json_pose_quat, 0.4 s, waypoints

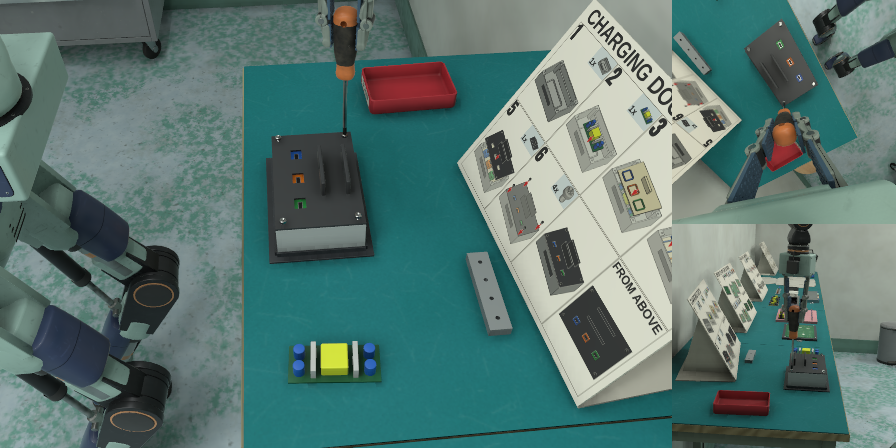R 512 47 236, 0 -1 -100, -95 30 -1, 31. Base. Camera 435 -707 687, 6 67 -74, 100 -8 0
{"arm": {"position": [0.512, 0.047, 0.236], "rotation": [0.001, 0.593, -0.805, 0.004], "gripper": 0.031}, "base": [0.000, 0.000, 0.000]}

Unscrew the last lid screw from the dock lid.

{"arm": {"position": [0.516, 0.046, 0.230], "rotation": [0.002, 0.897, -0.443, 0.002], "gripper": 0.000}}
